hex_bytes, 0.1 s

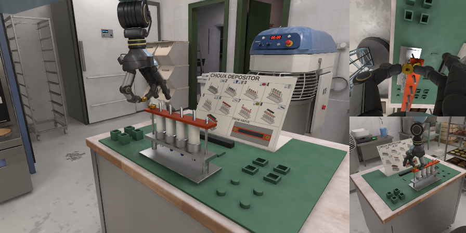R -116 162 760, 3 100 5, 65 -6 76, 24, tips 0 -25 157, 30 95 176, 0 22 160, -30 99 175. Camera 1277, -1 28 96, 100 2 0

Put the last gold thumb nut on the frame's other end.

7017EE7B57E7819729F08800800800800800800800800800800800800
